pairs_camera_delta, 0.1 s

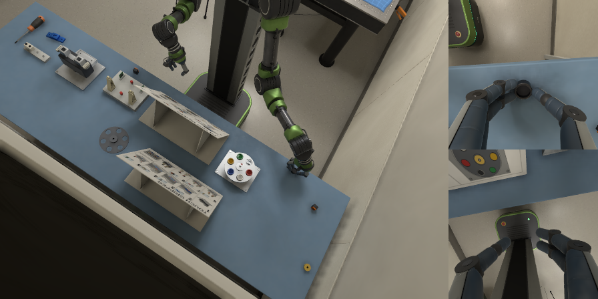R -232 -400 1440, -11 34 93, -79 -60 12, 41, tips 0 -29 146, 12 29 146, -12 29 146. L 348 100 1402, -11 33 94, 74 65 -14, 24, tips 0 23 146, 12 -18 147, -12 -19 147. Base. Camera 1328, 11 -34 -93

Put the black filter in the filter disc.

R: position x=+0 y=+0 z=+0 grip=+1 thumb thumb_x=+0 thumb_y=-1 thumb_z=-1 index index_x=+0 index_y=-1 index_z=+0 middle middle_x=+0 middle_y=-1 middle_z=+0 | L: position x=+0 y=+0 z=-1 grip=-16 thumb thumb_x=+0 thumb_y=-7 thumb_z=-2 index index_x=+0 index_y=+4 index_z=-2 middle middle_x=+0 middle_y=+5 middle_z=-2
